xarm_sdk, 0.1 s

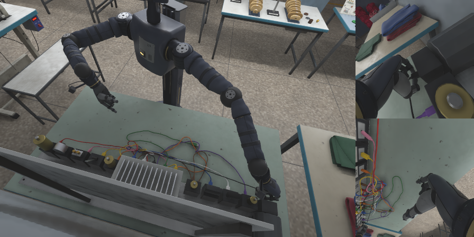R 449 92 150, -24 91 -34, 9 -33 -94, 71, tips 15 -12 123, 15 104 124, 6 43 74, -10 41 66, -22 40 59. L 287 919 28, 16 9 -98, 39 -92 -2, 4, tips 16 -33 107, 18 -59 109, 7 -45 63, -10 -43 55, -22 -42 50. Base. Camera 685 676 862, -46 -34 -82, -65 76 5
right.set_servo_cartesian([449.3, 92.2, 149.7, -110.0, 0.0, 14.7])
right.set_gripper_position(625)
right.move_thumb(15.3, -11.7, 123.2)
right.move_index(15.5, 104.4, 124.2)
right.move_middle(6.0, 43.3, 74.3)
right.move_ring(-10.1, 40.5, 65.8)
right.move_little(-21.7, 39.6, 59.4)
left.set_servo_cartesian([286.9, 918.8, 28.4, -178.8, -10.7, 22.8])
left.set_gripper_position(40)
left.move_thumb(16.0, -32.8, 106.7)
left.move_index(18.1, -59.4, 108.5)
left.move_middle(6.7, -45.2, 62.7)
left.move_ring(-9.8, -43.5, 55.2)
left.move_little(-21.9, -42.4, 50.2)
base.move(0.0, 0.0, 0.0)

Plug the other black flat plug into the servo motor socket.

right.set_servo_cartesian([449.9, 93.5, 149.2, -110.1, 0.1, 14.7])
right.set_gripper_position(628)
right.move_thumb(15.4, -11.8, 123.2)
right.move_index(15.6, 105.7, 124.3)
right.move_middle(5.9, 43.5, 73.9)
right.move_ring(-10.0, 40.5, 65.9)
right.move_little(-21.6, 39.6, 59.5)
left.set_servo_cartesian([294.3, 921.5, 28.2, -178.9, -10.9, 22.6])
left.set_gripper_position(0)
left.move_thumb(20.4, -53.6, 93.7)
left.move_index(22.7, -39.4, 94.6)
left.move_middle(6.7, -45.1, 62.8)
left.move_ring(-9.9, -43.6, 55.1)
left.move_little(-22.3, -42.5, 50.0)
